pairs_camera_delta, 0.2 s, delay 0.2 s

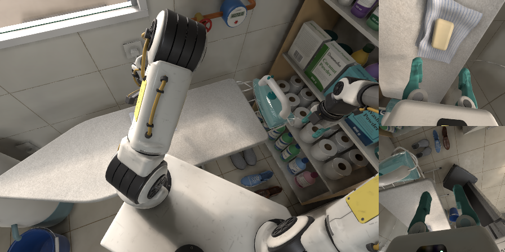R 412 3 680, 0 47 88, 34 83 -45, 44. L -140 -90 807, 0 47 88, -40 -81 44, 72. Camera 1681, 0 -47 -88

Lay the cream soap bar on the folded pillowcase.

R: position x=+0 y=+0 z=+0 | L: position x=+53 y=-36 z=+23 rotation rx=+0.1 ry=+0.0 rz=+0.0
